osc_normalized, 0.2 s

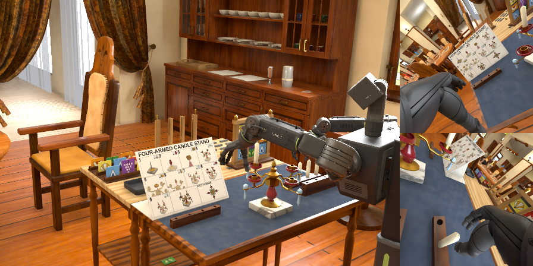R 520 -274 143, 0 0 -100, 79 61 0, 34, tips 13 16 105, 20 62 105, 6 63 105, -8 34 56, -18 33 50. L 341 454 333, 0 0 -100, -100 0 0, 81, tips 13 10 103, 18 -89 104, 3 -90 105, -11 -90 102, -24 -88 86. Base. Camera -666 1678 918, 67 -69 -28, -71 -70 3

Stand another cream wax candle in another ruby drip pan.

[-0.003, 0.008, -0.109, 0.000, 0.000, 0.000, 0.16, 0.000, 0.000, 0.000, 0.000, 0.000, 0.000, 0.000, 0.000, 0.000, 0.000, 0.000, 0.000, 0.000, 0.000, 0.000, 0.000, 0.000, 0.000, 0.000, 0.000, 0.000, -1.00, 0.000, 0.000, 0.000, 0.000, 0.000, 0.000, 0.000, 0.000, 0.000, 0.000, 0.000, 0.000, 0.000, 0.000, 0.000, 0.000, 0.000, 0.000]
